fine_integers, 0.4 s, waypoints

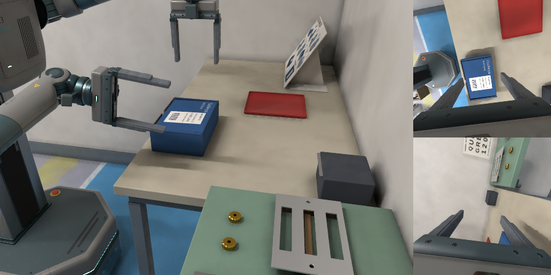R 663 -216 977, 98 8 -17, -17 -1 -99, 110. L 681 63 1015, 1 0 -100, 100 -3 1, 110. Base. Camera 923 -908 1313, -19 85 -50, 98 21 -1
66340,-21587,97690,-13784,12676,-10656,10983,68063,6322,101509,22468,21904,148,10987,0,0,0

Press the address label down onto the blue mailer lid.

done
